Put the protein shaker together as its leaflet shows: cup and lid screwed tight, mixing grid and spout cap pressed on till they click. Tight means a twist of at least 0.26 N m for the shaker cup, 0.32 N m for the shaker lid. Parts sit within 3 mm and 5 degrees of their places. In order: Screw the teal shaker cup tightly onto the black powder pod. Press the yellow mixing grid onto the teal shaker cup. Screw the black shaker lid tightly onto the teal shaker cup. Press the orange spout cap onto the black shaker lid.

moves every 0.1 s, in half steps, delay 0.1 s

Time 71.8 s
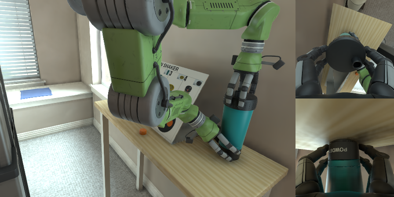C520 R577597396579562494508500600069t519455647i518540646m482539647r482457647e496530335 L577549396501600500437501423090t518556647i518450647m482449647r482555646e500481397

L496498501500442500500t500505500i500492500m500493500r500505500
L496498499500418500500t500507499i500488500m500489500r500509500
L496498499500400500500t500505499i500490500
L498498499500392500500r500503500
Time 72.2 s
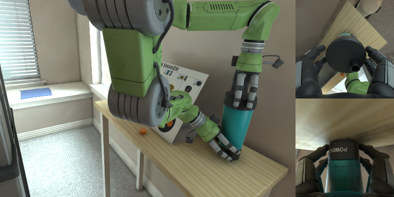C520 R577597396579562494508500600069t519455647i518540646m482539646r482457647e496531334 L577550396500600500487500401107t518563647i518439647m482440647r482563646e500483397

L498496501501392498500
L498498501501392498500t500499500m500499500
L496498499500392500500r500499500
L496498499500392500500
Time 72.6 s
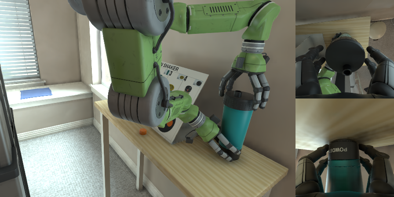C520 R577597396579562494508500600069t519455647i518540646m482539646r482457647e496530334 L577549396500600501561501421109t518562646i518438647m482438647r482563646e500486397

L498498501500392500500
L498498501499392498500
L498498501499392498500
L496500499500392500500
